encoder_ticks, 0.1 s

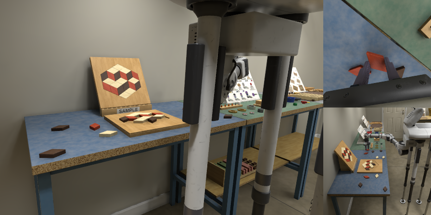R joints 71 99 -98 59 -78 88 27, 737 -434 50, 0 0 -100, -64 -77 0, 37. Torso joints 626. Base. Camera -232 492 300, 81 -54 -21, -55 -84 2
2852,3174,938,2722,1156,3049,2359,37,626,0,0,2048

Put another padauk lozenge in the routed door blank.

2896,3211,964,2848,1176,3062,2393,27,626,0,0,2048
